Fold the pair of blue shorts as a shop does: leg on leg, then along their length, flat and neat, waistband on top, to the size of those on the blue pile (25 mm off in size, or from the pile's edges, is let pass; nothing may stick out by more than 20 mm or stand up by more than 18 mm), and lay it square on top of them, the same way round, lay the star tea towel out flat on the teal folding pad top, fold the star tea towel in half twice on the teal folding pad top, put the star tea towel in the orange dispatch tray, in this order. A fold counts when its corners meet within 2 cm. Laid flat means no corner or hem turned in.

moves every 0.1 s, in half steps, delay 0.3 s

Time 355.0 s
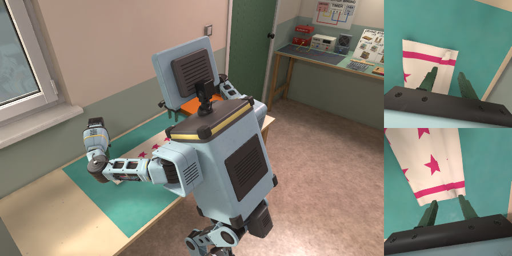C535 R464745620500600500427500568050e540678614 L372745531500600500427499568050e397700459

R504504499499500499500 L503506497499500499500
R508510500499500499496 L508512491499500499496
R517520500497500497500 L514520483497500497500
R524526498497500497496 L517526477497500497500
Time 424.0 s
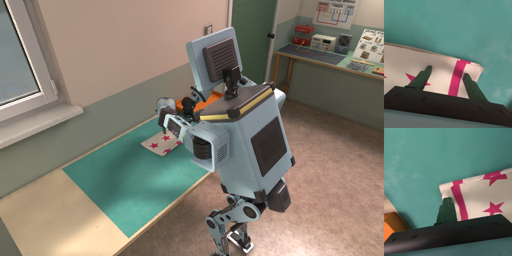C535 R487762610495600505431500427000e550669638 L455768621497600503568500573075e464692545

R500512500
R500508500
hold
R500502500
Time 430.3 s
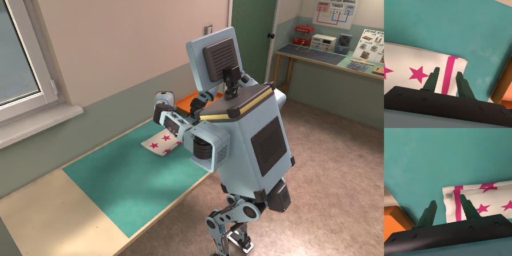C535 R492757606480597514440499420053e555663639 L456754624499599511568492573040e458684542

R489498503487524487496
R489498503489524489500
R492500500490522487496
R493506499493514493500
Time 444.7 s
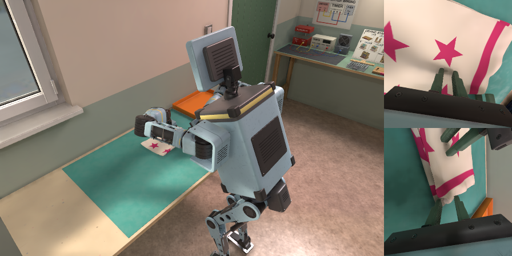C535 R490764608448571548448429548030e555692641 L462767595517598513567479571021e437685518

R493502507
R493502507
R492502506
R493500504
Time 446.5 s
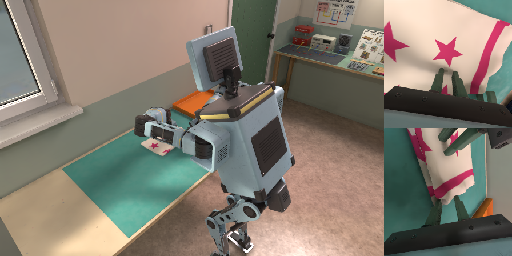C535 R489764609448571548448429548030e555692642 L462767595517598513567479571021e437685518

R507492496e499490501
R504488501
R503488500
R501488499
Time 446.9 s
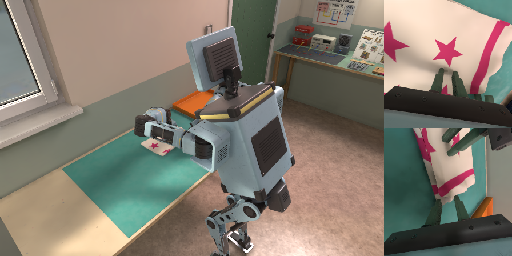C535 R491763607449571549448429548030e554693641 L462767595517598513567479571021e437685518

R500488497
R500486500
R500490500
R500494500
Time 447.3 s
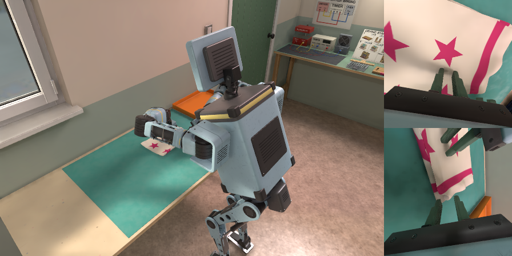C535 R492761606449571549448429548030e554690641 L462767595517598513567479571021e437685518

hold
hold
hold
R500500500500494497503
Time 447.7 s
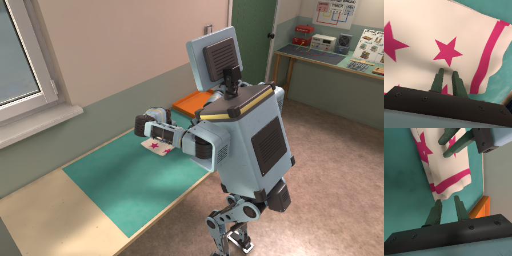C535 R492758606449571549448429548030e554689642 L462767595517598513567479571021e437685518

R500498500501488496497
R501496501503480491500
R501496501506474489495
R501496501507470487500
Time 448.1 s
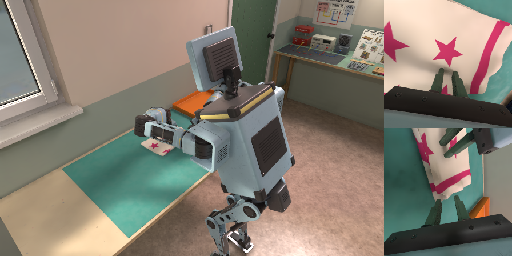C535 R492758606448571548446430547033e555689642 L462767595517598513567479571021e437685518

R501498501507468487500e514466508
R501498504507468487500
R501496504504470487496 L500504500
R501496501504470487500
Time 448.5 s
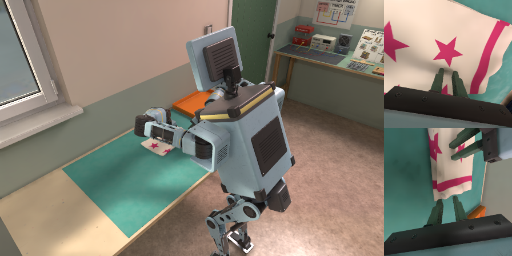C535 R492757606445573540433433531024e558684644 L462767595517598513567479571021e437685518

R500496500507468487497
R501498501507468487500 L501504499500500500500
R501498501507470487500
R503498500507470487500e520492505
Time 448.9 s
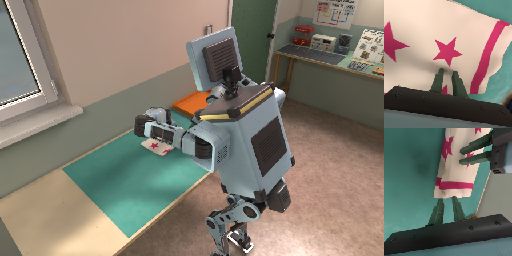C535 R493757607444577531422439512017e561677645 L462767595517598513567479571021e437685518

R501496499507470487496e526502511
R503498500506470486500e524502510
R504500501506470486500e521500507
R500494503506468489500
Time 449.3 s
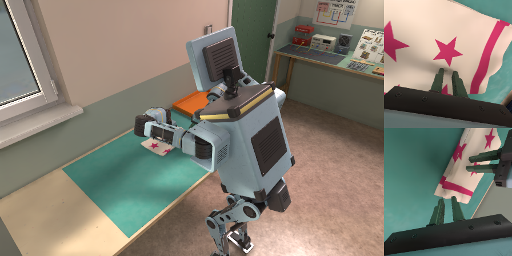C535 R493756607445581523416446489013e564672646 L462767595516598513567479571021e437685518

R503498500506468489496
R504498501507470487500e504480499
R503498500507470487500e506490500
R501502501507470487500 L500504500
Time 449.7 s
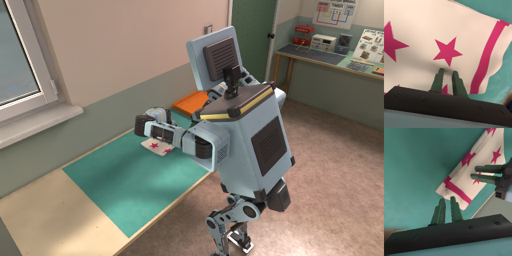C535 R494755607449585514417455468009e569671647 L462767595516598513567479571021e437685518

R499502501507468487500e497488497
R500506500506468486500
R501502501506470486503e494490497
R501502501507470487503
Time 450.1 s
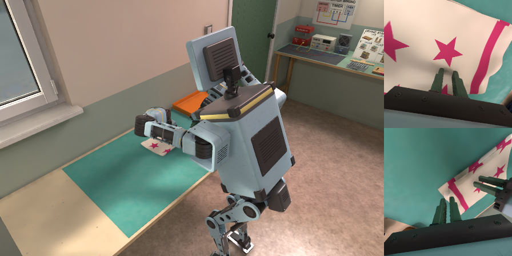C535 R494755607455589508423465447009e569668647 L462768595516598513567479571021e437685518

R503504500507468487497e493496496
R500502500507468487500
R501502501507470487500e491500497
R501502501507470487500
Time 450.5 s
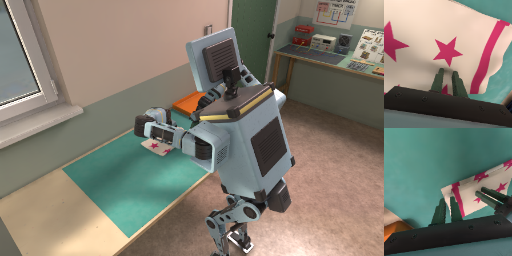C535 R495756607463593503434475429008e568666646 L462767595516598513567479571021e437685518

R503502500506468486500
R501502501507468487500
R500502503507470487503
R500504503507470487503
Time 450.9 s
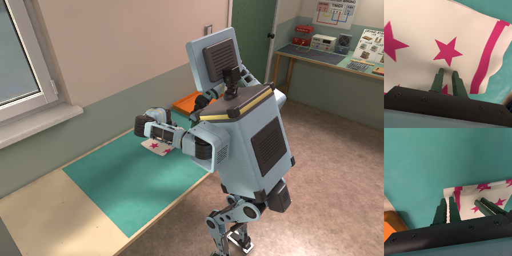C535 R495756607471596500450485414008e566665645 L462768595516598513567479571021e437685518

R500502503507468487497
R501502504507468487500
R501502504507470487500
R501502501504478490500
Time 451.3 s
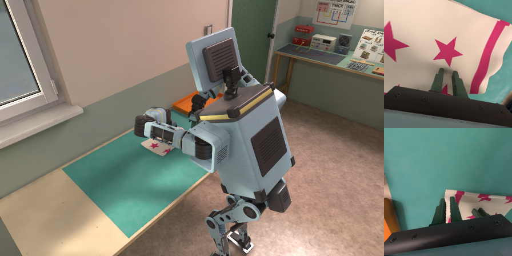C535 R495757607481598499471493405005e562663643 L462768595516598513567479571021e437685518

R501502501503486494500
R501502501501492496500
R501500501501498499504
R499500501500500500504
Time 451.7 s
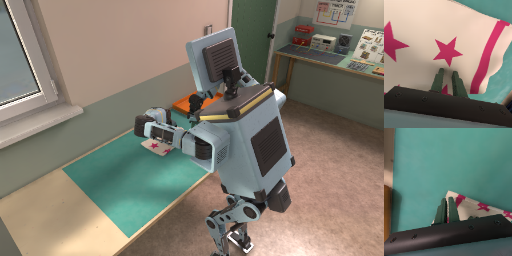C535 R496757608489599500489499401005e559663642 L462767595516598513567479571021e437685518

hold
R500500500500500500497
R500500500
R500500500500500500506
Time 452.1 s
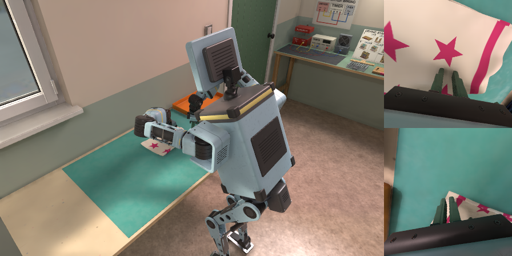C535 R496757608490599500492500400007e559663642 L462767595516598513567479571021e437685518

hold
hold
R497502500
R497504500e491496494
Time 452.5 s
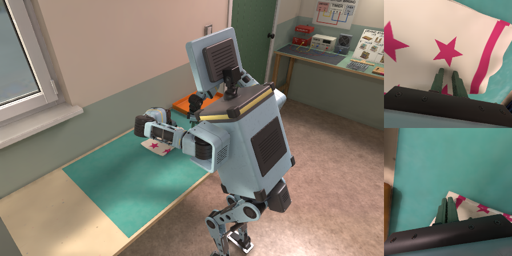C535 R496757608490599500492500400002e559663642 L462767595516598513567479571021e437685518

R496508499500500497500
R496510499500502494500
R499512499
R497510500500500497500
R496512501499500496500
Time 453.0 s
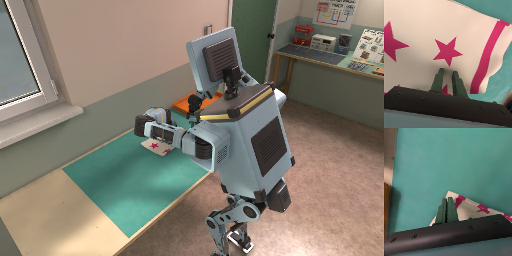C535 R495758608491600500491500400002e557663641 L462768595516598513567479571021e437685518

R496512499499500496500
R497510500500500497500
R497508500501500496500
R494508500
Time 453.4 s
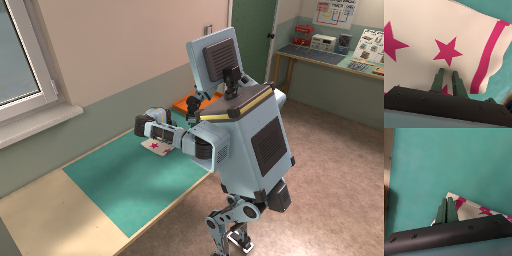C535 R495761608494600500491499400002e555665640 L462768595516598513567479571021e437685518

R493506499
R492504500
R490506501
R490508501
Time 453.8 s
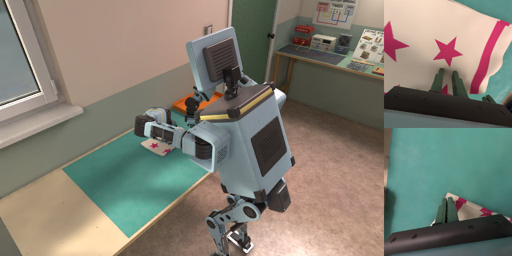C535 R494762608496600500491500400002e553666639 L462768595516598513567479571021e437685518

R489508500
R489506500
R490506501
R490506501
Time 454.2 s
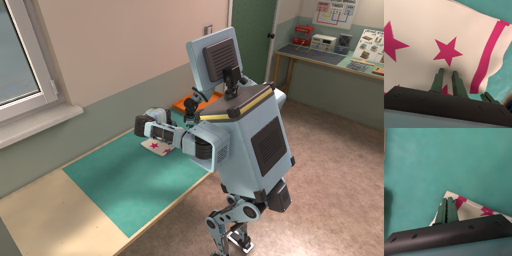C535 R492764608496600500491500400002e551668639 L462767595516598513567479571021e437685518

R489508503
R492508503
R493508501
R493506501
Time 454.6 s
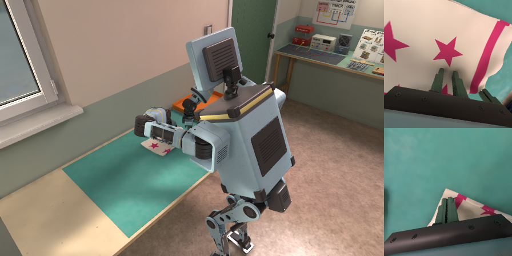C535 R489765608496600500491500400002e550669638 L462767595516598513567479571021e437685518

R490506501
R490508501
R492506500
R493504501
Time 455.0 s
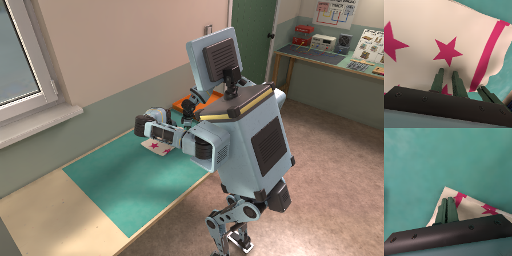C535 R488766608496600500491500400002e549670637 L462767595516598513567479571021e437685518

R493504501
hold
hold
hold
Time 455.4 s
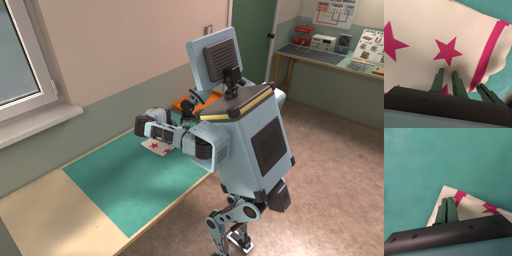C535 R486767608496600500491500400002e547671637 L462767595516598513567479571021e437685518

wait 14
R501502501
R506502500
R508502500
R510502501
R510502501
R510502501
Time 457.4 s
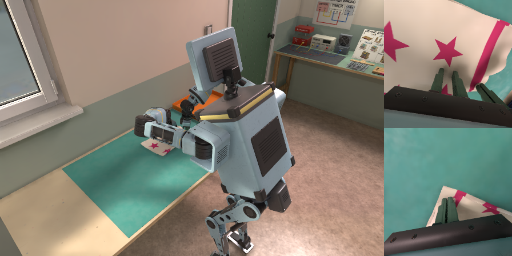C535 R486767608496600500491500400002e547672637 L462767595516598513567479571021e437685518

R510502499
R510502499
R508500500
R508502500
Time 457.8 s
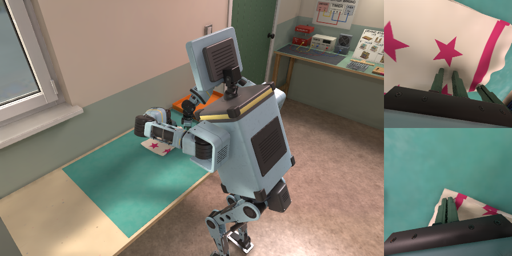C535 R488767608496600500491500400002e549671638 L462767595516598513567479571021e437685518

R508502500
hold
R500502500
R499502501
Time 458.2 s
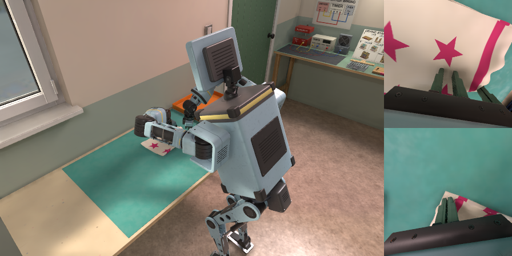C535 R490767608496600500491500400002e550671638 L462767595516598513567479571021e437685518

hold
hold
hold
R500496500
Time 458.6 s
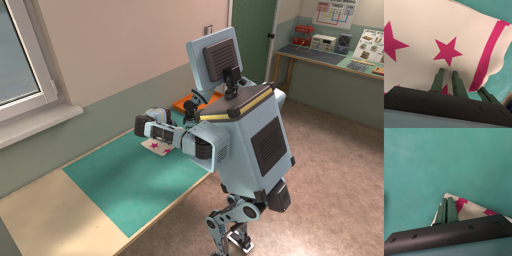C535 R491768608496600500491500400002e550671638 L462767595516598513567479571021e437685518

R503490500500500500505
R504482499
R507478499499500501515
R510478499500504508500
R510480499502508516520
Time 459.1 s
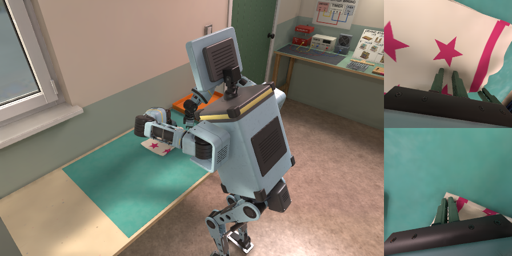C535 R491766608496600500491500400004e551670639 L462767595516598513567479571021e437685518

R514482497504510521500
R514484497504510524524e541490518
R517486497503510525500
R517488497503512525514
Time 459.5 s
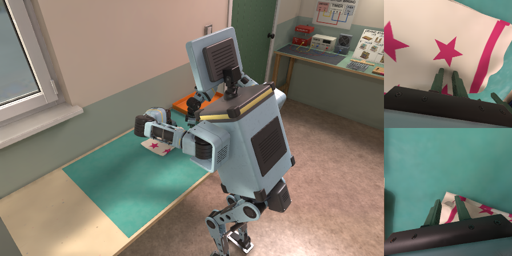C535 R493761608488599501487500401037e555667640 L462767595516598513567479571021e437685518

R516488498503510520500
R510492499502506513500
R503496500501502507500
hold
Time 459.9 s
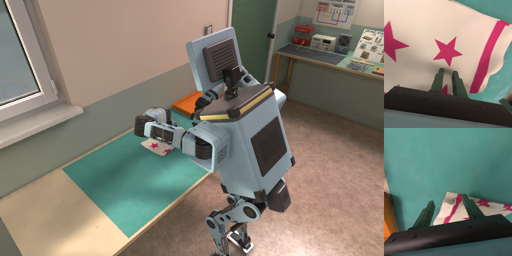C535 R497758607470595506479499402065e564665644 L462767595516598513567479571021e437685518

R500500500
hold
hold
hold
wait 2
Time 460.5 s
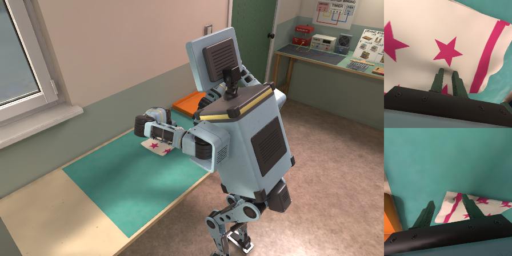C535 R498757607466594507478499403065e567666646 L462767595516598513567479571021e437685518

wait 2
R493500501500496503500
R487500502500492508500
R480498503500486514500
R476498502499480518500
R473498502499478521500
R473498502497478523500
R473498502499478524500e530532512
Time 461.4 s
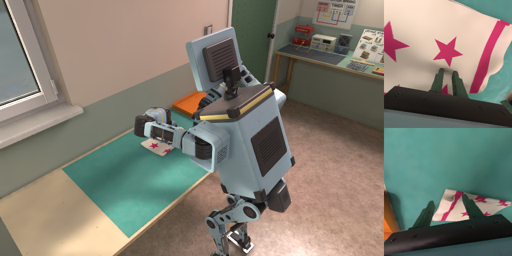C535 R496757607461592505483498401065e568667646 L462767595516598513567479571021e437685518

R475498503499478524500e533542512
R473500502499476521500
R470504499499476521500
R470504496499478524500e518542507
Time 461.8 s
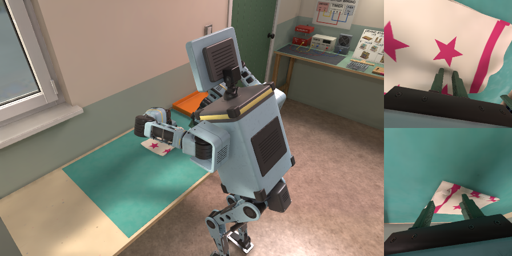C535 R490757607446584496500496400065e573672649 L462767595516598513567479571021e437685518

R472506495499478524500e521552507
R475504497499478521500
R473502499499480521500
R479504499499484518500
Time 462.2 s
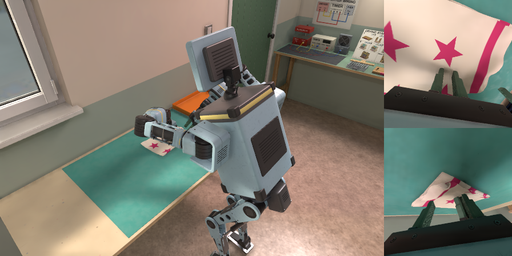C535 R484757607435574485518496402065e577679650 L462768595516598513567479571021e437685518

R486504500499488513500
R493502501
hold
hold
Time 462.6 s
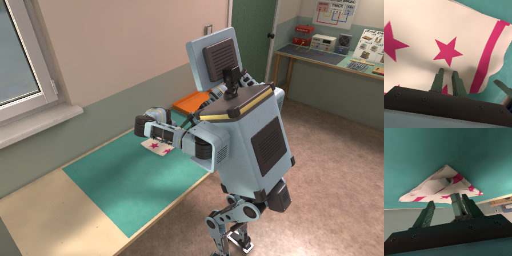C535 R478758606427564474533500406065e579686651 L462767595516598513567479571021e437685518

R499500501496504499503
R500498503491508497496
R503498503486516494496
R506498503482522493496
